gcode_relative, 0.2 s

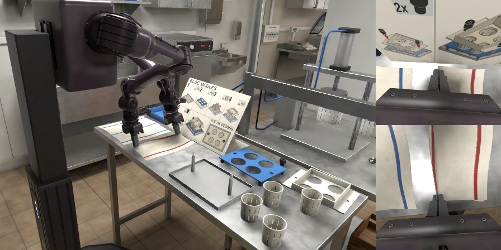R 294 68 884, 14 -1 -99, -3 -100 0, 2. L 539 62 886, 31 -1 -95, -3 -100 0, 2. Base. Camera -328 -989 1501, 61 69 -39, 76 -65 4

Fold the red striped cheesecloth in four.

T1 G91 G1 X0.7 Y9.8 Z-5.5 A-0.4 B0.1 C0.0 S31.7
T2 G91 G1 X-0.5 Y10.3 Z-5.0 A0.4 B-0.1 C0.0 S31.9
